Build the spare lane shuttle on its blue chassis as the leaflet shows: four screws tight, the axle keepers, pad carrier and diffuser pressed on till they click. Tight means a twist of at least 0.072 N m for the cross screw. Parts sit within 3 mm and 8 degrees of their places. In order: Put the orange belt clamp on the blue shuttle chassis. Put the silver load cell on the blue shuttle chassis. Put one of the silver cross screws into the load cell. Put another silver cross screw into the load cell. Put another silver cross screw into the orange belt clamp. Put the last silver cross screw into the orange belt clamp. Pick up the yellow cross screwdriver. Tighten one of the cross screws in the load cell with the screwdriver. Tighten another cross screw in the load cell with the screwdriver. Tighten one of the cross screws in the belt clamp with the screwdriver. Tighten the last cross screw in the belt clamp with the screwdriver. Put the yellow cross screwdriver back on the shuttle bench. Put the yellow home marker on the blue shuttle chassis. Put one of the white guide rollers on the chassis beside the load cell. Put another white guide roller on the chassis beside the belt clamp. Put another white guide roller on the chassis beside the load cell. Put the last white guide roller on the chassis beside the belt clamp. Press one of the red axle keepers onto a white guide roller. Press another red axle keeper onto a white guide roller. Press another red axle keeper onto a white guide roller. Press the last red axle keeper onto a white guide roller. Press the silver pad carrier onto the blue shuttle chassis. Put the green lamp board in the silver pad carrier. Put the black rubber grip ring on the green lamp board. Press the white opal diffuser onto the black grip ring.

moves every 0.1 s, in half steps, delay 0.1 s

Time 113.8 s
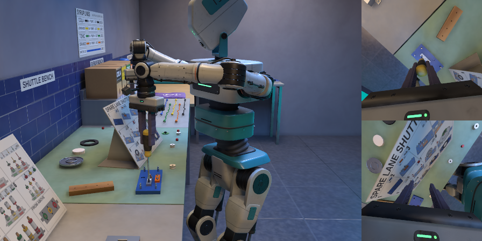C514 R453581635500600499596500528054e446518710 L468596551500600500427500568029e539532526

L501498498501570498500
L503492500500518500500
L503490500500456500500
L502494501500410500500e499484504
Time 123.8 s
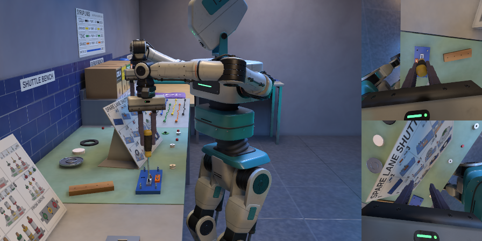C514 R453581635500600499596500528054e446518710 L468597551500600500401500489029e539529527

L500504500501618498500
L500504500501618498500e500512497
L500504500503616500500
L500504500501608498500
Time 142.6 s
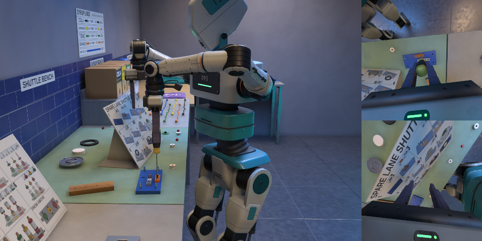C514 R453581635500600499596500528054e446518710 L476596560500600500491500400029e543520528

L501504498500616500500
L500504497501616498500e500516493
L500504497501616498500
L500504500500616500500
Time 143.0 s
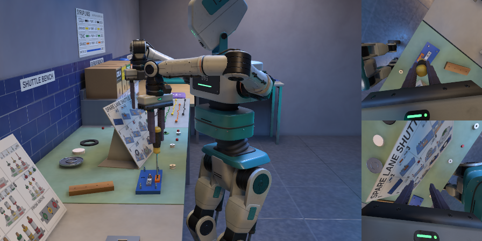C514 R453581635500600499596500528054e446518710 L476596560500600500418500443029e543524526

L501504498500616500500
L500504497501616498500
L498504499501616498500e498514496
L498504499501616498500
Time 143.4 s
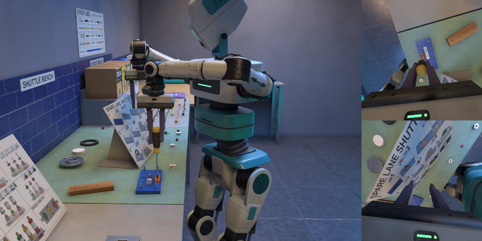C514 R453581635500600499596500528054e446518710 L476596559500600500403500525029e542528525

L500504500500616500500
L500504500500616500500
L500502500501608498500e498508499
L498496499501568498500
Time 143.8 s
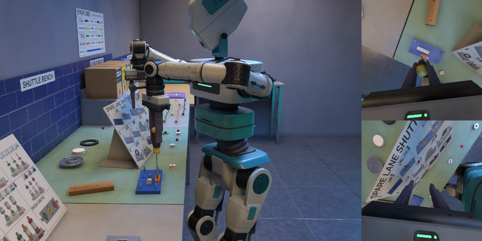C514 R453581635500600499596500528054e446518710 L475596559500600500455500589029e542531524

L500490500501518498500
L503490500500456500500
L503494500499410502500
L500498500500390500500
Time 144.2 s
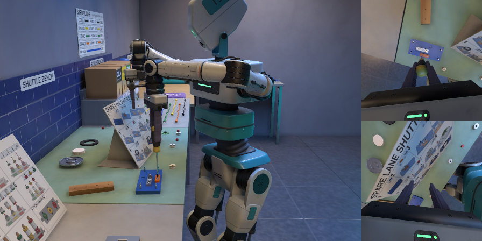C514 R453581635500600499596500528054e446518710 L476595559500600500451500587029e542530525

L500500500500386500500e502484504
L500500500500386500500
L502498501500386500500
L502500501500386500500e501482506
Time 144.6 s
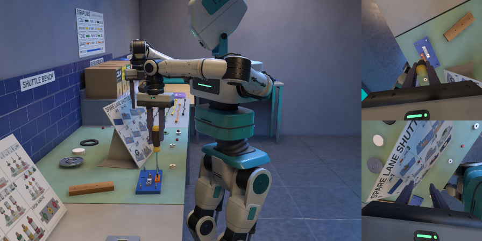C514 R453581635500600499596500528054e446518710 L476595559500600500402500520029e543528525

L502500501500386500500
L500498503500386500500
L499498502500386500500
L500500500500386500500e500478510
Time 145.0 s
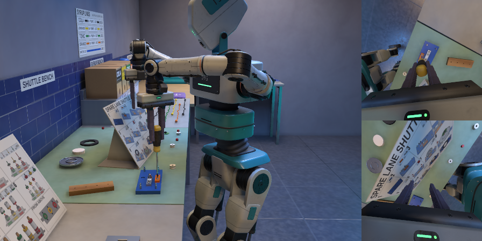C514 R453581635500600499596500528054e446518710 L476595560500600500421500438029e543524526

L502500501500386500500
L499498502500388500500
L499498502500388500500
L497500500498386499500e500476513
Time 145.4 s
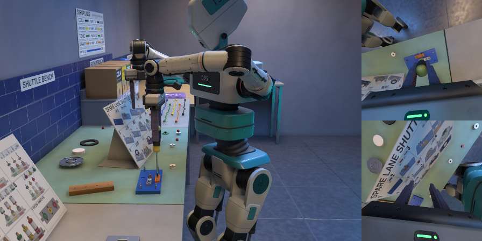C514 R453581635500600499596500528054e446518710 L476595560500600501495501400029e543520528

L499500502498386499500
L499498502497386500500
L498500499499386502500
L498500499500386500500e502474514
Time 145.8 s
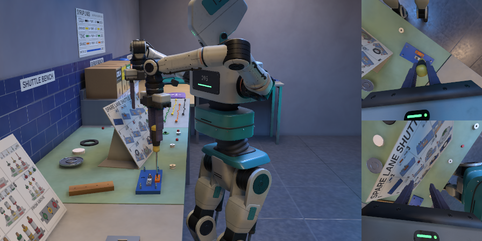C514 R453581635500600499596500528054e446518710 L475595560500600500573500432029e543515530

L498500499500386500500
L500498500500386500500
L500500500500394500500
L498508499500434500500
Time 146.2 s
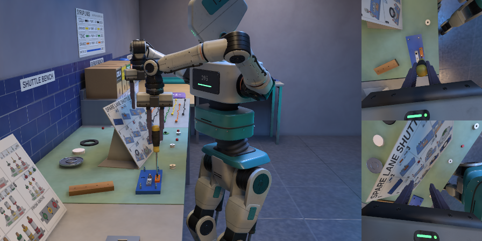C514 R453581635500600499596500528054e446518710 L475595560500600500599500510029e543510533

L500514500
L500512500
L500506500500500500500
hold
hold
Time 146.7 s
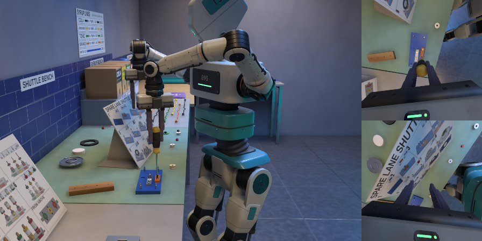C514 R453581635500600499596500528054e446518710 L475596560500600500596500529029e543509535

L500506500500548500500
L502506501500596500500e500520487
L503506500500614500500
L503506500502616501500
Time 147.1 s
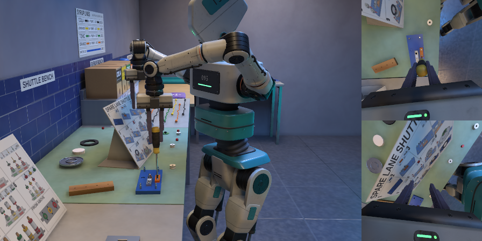C514 R453581635500600499596500528054e446518710 L475596560501600500600499496029e543511533

L501506498503616500500
L501506498501616498500e500522487
L503506500500616500500
L503506500502616501500
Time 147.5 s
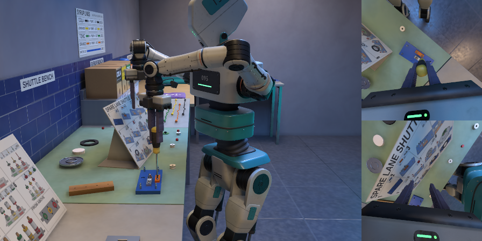C514 R453581635500600499596500528054e446518710 L475596560501600500562500421029e543516530

L501506498503616500500
L501506498501616498500e500520490
L501506498500618500500
L501504498502618501500
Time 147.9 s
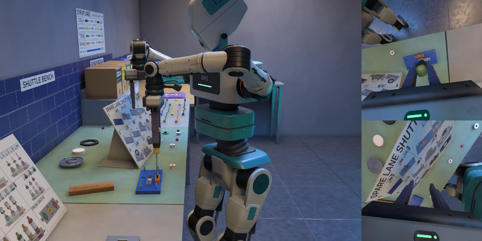C514 R453581635500600499596500528054e446518710 L476597560500600500481500402029e543521528

L501504498503616500500
L500504497501616498500e498518493
L500504500501616498500
L501504498501616498500
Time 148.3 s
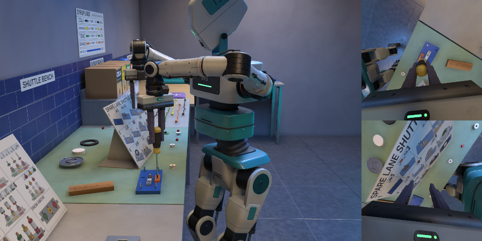C514 R453581635500600499596500528054e446518710 L476597560500600500412500452029e543525526

L501504498503616500500e499518494
L501504498503616500500
L500504500501616498500
L500504500501616498500e497514498
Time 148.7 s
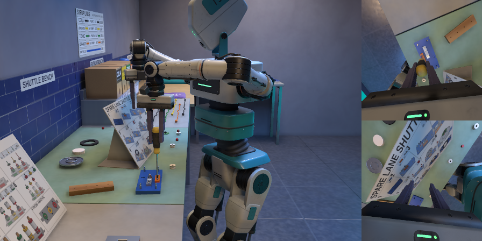C514 R453581635500600499596500528054e446518710 L476597559500600500406500535029e543528525

L500504500501616498500
L500504500501608498500
L500498500501568498500
L500492500500518500500
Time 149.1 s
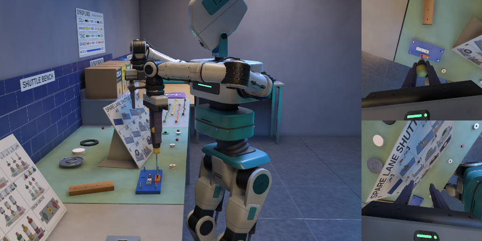C514 R453581635500600499596500528054e446518710 L475597559500600500463500593029e542531524

L503490500500458500500
L503494500500410500500e503484502
L503498500500390500500
L500498500500388500500
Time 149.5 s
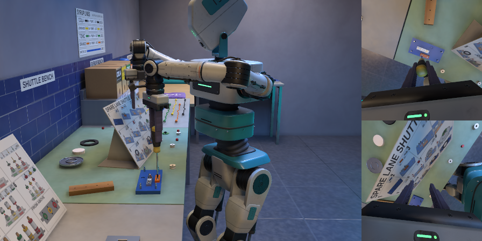C514 R453581635500600499596500528054e446518710 L476595559500600500442500581029e542530525

L502500501500386500500e504480505
L502500501500386500500
L500498503500386500500
L500500503500386500500
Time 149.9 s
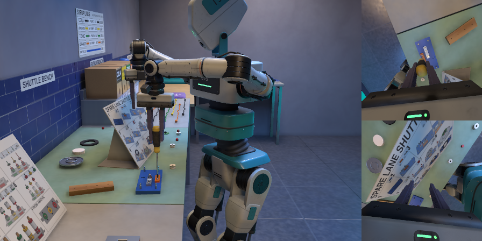C514 R453581635500600499596500528054e446518710 L476595559500600500400500509029e543526526

L500500500500386500500e504482505
L500498500500386500500
L499498502500386500500
L499500502500386500500e501480508
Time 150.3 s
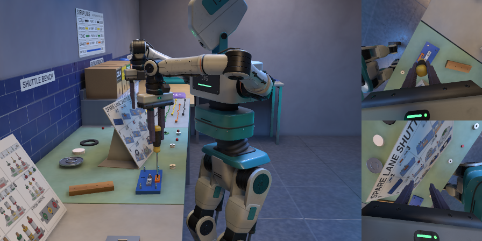C514 R453581635500600499596500528054e446518710 L476595560501600500428501430029e543523527

L499500502500386500500
L499500502497386500500
L500500500498386499500
L499498502500388500500e500476513
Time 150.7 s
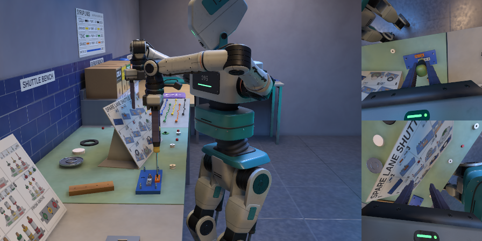C514 R453581635500600499596500528054e446518710 L476595560500600500507500400029e543519529

L498498499500386500500
L498498499500386500500
L499500502500386500500
L500500500498386499500e498472519
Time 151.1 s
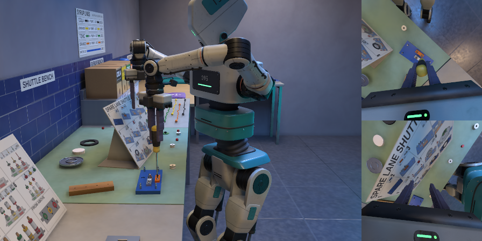C514 R453581635500600499596500528054e446518710 L475595560500600501580500440029e543514531

L500500500498386499500
L498500499498394499500
L498508499500434500500
L500512500
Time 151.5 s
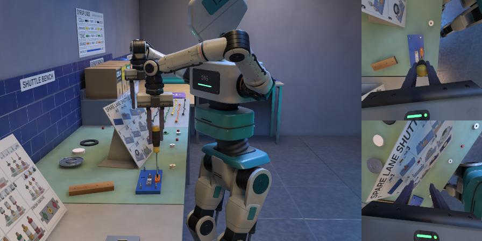C514 R453581635500600499596500528054e446518710 L475595560501600500598499520029e543509535

L500510500
hold
hold
hold
